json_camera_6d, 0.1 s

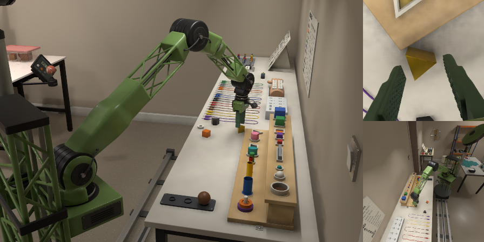R 303 21 1991, 0 92 38, -50 33 -80, 51. Base. Camera 826, 0 -92 -38
{"arm": {"position": [0.303, 0.021, 1.991], "rotation": [0.865, 0.188, -0.465, -0.501, 0.331, -0.799], "gripper": 0.051}, "base": [0.000, 0.000, 0.000]}

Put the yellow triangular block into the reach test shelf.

{"arm": {"position": [0.303, 0.039, 1.999], "rotation": [0.865, 0.188, -0.464, -0.501, 0.333, -0.799], "gripper": 0.051}, "base": [0.000, 0.000, 0.000]}
